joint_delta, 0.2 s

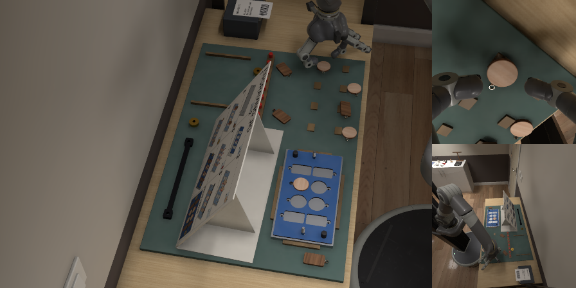R joints 3 33 -21 110 3 47 84, 536 -178 47, -2 -2 -100, -63 -78 3, 44, tips 0 -35 157, 30 125 157, 0 32 160, -30 125 156. Torso joints 730. Base. Camera 86 1221 1487, 32 -53 -78, -88 -47 -4

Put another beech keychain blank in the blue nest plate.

R493514495506516479527499t500500500i500500500m500500500r500500500 B500500500
